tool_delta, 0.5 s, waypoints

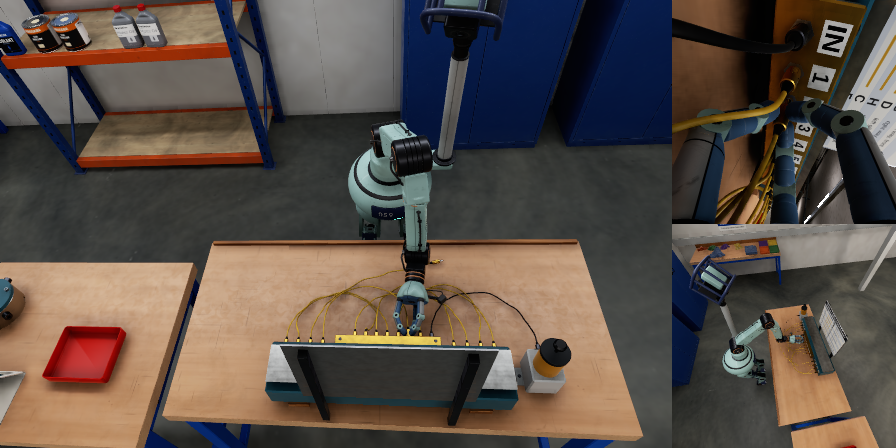R 96 1249 582, -19 22 -96, -38 -91 -13, 9, tips 0 -13 146, 10 5 145, -11 7 146. Base. Camera 1310, -8 78 62, 100 10 0

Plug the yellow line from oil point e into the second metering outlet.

R502501505500500500491t500508497i490496496m510493494
